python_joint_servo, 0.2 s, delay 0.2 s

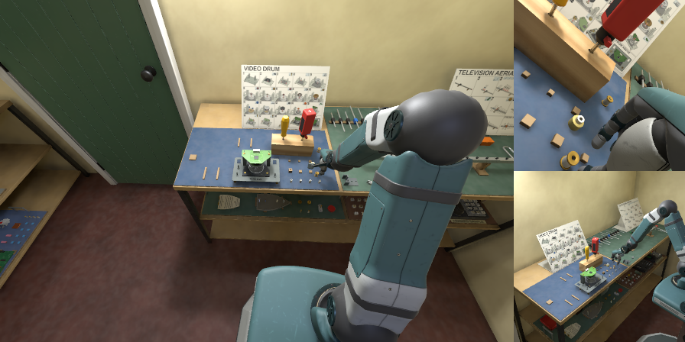R joints 0 28 123 -10 0, 575 14 52, 3 0 -100, 100 0 3, 13, tips 15 27 124, 15 66 125, 6 43 75. Torso joints 571. Base. Head 10 53. Camera 13 186 729, 59 11 -80, 18 -98 0
arm.servo_j([0.002, 0.491, 2.153, -0.179, -0.002])
arm.gripper.move(0.013)
arm.move_thumb(0.015, 0.027, 0.124)
arm.move_index(0.015, 0.066, 0.125)
arm.move_middle(0.006, 0.043, 0.075)
torso.move(0.571)
base.move(0.000, 0.000, 0.000)
head.move(0.177, 0.923)

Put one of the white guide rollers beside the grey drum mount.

arm.servo_j([-0.005, 0.516, 2.146, -0.198, 0.003])
arm.move_index(0.015, 0.067, 0.125)
head.move(0.174, 0.923)
